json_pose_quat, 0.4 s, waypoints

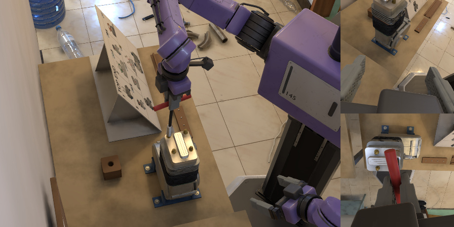R 402 -273 455, 0 -1 -100, -35 -94 1, 13. L 395 63 365, -10 -80 -59, -99 13 0, 94. Base. Camera 1100 268 1592, -47 -37 -80, -66 75 5
{"right": {"position": [0.402, -0.273, 0.455], "rotation": [0.003, 0.984, -0.180, 0.000], "gripper": 0.013}, "left": {"position": [0.395, 0.063, 0.365], "rotation": [0.339, 0.588, -0.670, 0.299], "gripper": 0.094}, "base": [0.000, 0.000, 0.000]}

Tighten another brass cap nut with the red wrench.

{"right": {"position": [0.402, -0.273, 0.449], "rotation": [0.003, 0.983, -0.181, -0.001], "gripper": 0.011}, "left": {"position": [0.395, 0.064, 0.364]}}
